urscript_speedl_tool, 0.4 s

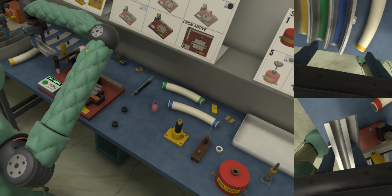R -507 772 1202, 5 100 -1, 71 -2 71, 38. L -787 825 1376, 0 100 0, 80 0 -61, 110. Camera 992, 6 68 73, 100 -8 0

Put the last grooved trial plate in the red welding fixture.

speedl(in_tool([-0.232, 0.016, 0.003, 0.00, 0.11, -0.18]), a=5) # right
rq_move(255) # right
speedl(in_tool([0.001, 0.000, 0.001, 0.00, 0.00, 0.00]), a=5) # left
rq_move(0) # left
